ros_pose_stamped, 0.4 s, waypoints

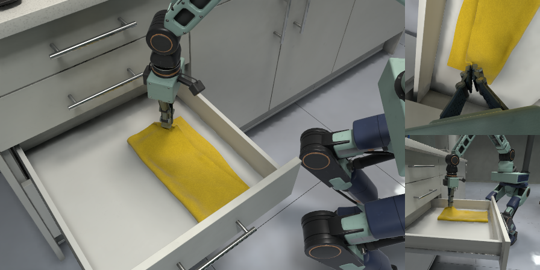R 596 -28 564, 7 -7 -100, 13 99 -6, 3. Camera 417 641 1302, 9 -65 -76, -99 -13 0
pose: {position: {x: 0.5965, y: -0.0281, z: 0.5639}, orientation: {x: 0.062, y: 0.997, z: -0.033, w: 0.035}}
gripper: {position: 0.0029}

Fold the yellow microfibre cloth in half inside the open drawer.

pose: {position: {x: 0.5857, y: -0.0556, z: 0.5513}, orientation: {x: 0.026, y: 0.998, z: -0.042, w: 0.043}}
gripper: {position: 0.0004}
